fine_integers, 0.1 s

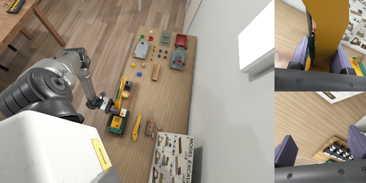R 60 -239 210, -2 -1 -100, 2 -100 1, 94. L 169 279 134, 73 -68 0, -65 -70 30, 42. Base. Head 61 69. Camera 187 49 937, 18 31 -93, 87 -49 0
5972,-23950,21035,31314,244,-238,9400,16902,27855,13393,17794,-4055,15789,4177,0,0,0,10578,12015

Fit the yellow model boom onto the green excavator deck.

5965,-23950,21022,31328,253,-219,9400,16900,27847,13398,17799,-4073,15796,5427,-9,-13,0,10554,12012
